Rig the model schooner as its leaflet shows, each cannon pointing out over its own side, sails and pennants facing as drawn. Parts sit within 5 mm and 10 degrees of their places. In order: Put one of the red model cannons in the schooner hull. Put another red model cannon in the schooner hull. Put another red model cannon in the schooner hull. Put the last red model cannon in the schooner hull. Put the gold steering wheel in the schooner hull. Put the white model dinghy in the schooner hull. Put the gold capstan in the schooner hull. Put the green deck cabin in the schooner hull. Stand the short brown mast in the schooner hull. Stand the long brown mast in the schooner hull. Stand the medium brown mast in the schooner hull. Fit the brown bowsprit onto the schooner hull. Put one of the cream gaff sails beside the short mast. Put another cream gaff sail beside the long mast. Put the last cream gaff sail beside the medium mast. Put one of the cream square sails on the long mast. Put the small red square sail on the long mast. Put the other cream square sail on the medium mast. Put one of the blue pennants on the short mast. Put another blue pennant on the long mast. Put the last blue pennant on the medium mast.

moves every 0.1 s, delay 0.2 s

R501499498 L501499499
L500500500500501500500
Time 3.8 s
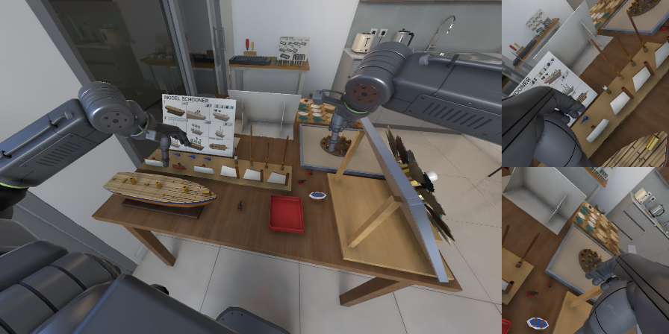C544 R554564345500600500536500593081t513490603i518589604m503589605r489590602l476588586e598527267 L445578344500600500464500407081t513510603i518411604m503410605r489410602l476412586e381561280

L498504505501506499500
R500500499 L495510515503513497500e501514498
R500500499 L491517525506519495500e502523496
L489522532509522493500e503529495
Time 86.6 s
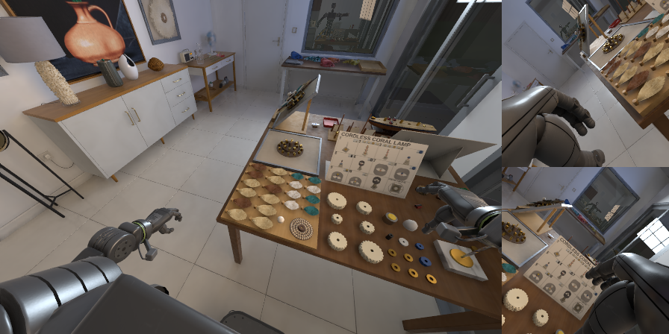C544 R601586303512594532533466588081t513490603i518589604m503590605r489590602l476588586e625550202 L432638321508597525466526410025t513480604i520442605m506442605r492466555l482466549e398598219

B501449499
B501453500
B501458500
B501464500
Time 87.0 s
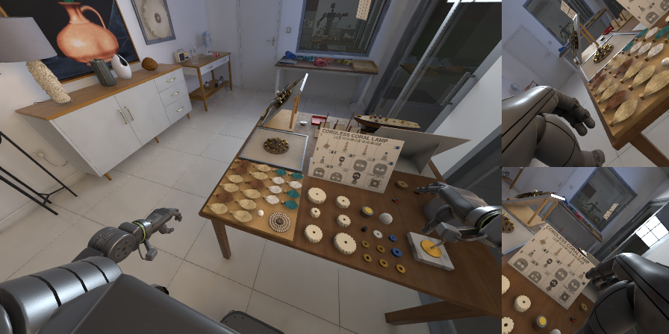C544 R601586303512594532533466588081t513490603i518589604m503590605r489590602l476588586e625550202 L432638321508597525466526410025t513480604i520442605m506442605r492466555l482466549e397598219

B500471500
B500477500
B500483500
B500489500
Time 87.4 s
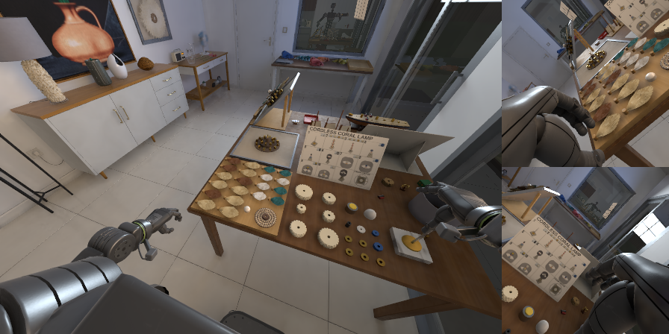C544 R601586303512594532533466588081t513490603i518589604m503590605r489590602l476588586e624550202 L431638321508597525466526410025t513480604i520442605m506442605r492466555l482466549e397598219

hold
hold
hold
hold
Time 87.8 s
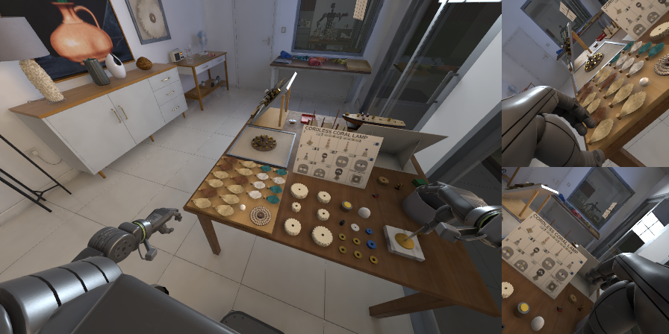C544 R601586303512594532533466588081t513490603i518589604m503590605r489590602l476588586e625550202 L431638321508597525466526410025t513480604i520442605m506442605r492466555l482466549e397598219

hold
hold
hold
hold
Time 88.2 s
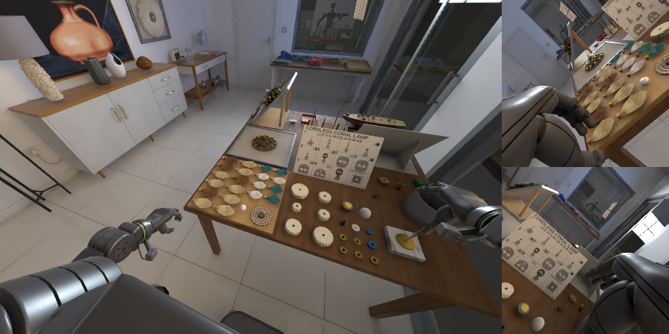C544 R601586303512594532533466588081t513490603i518589604m503590605r489590602l476588586e626550201 L432638321509597524466526410025t513480604i520442605m506442605r492466555l482466549e398598219

hold
L504496509499496500500
L509491520498491499500
L516483534497486499500
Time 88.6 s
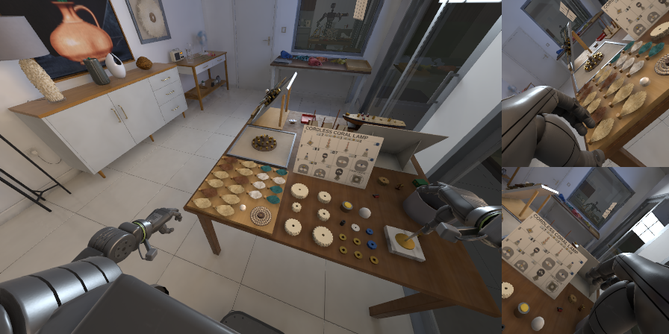C544 R601586303512594532533466588081t513490603i518589604m503590605r489590602l476588586e626550202 L432638321509597525466526410025t513480604i520442605m506442605r492466555l482466549e398598219

L521476544496482499500
L523468550495479499500
L524462551496478499500e512526587
L521463544496480499500e494502585
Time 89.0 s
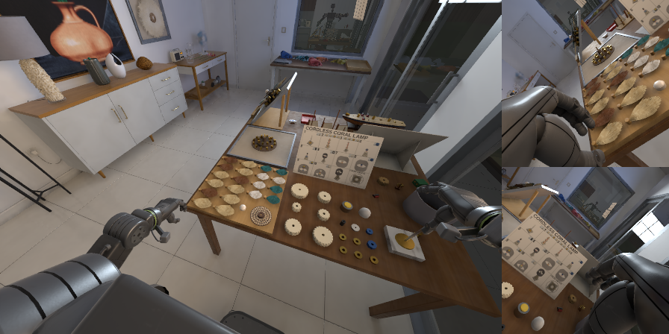C544 R601586303512594532533466588081t513490603i518589604m503590605r489590602l476588586e626550202 L435635328507597523476524406025t513480604i520442605m506442605r492466555l482466549e404610230

L518466536497483499500e465467582
L516471530498486499500e441426584
L512476525498488499500e442407578
L507483519498490499500e461414563
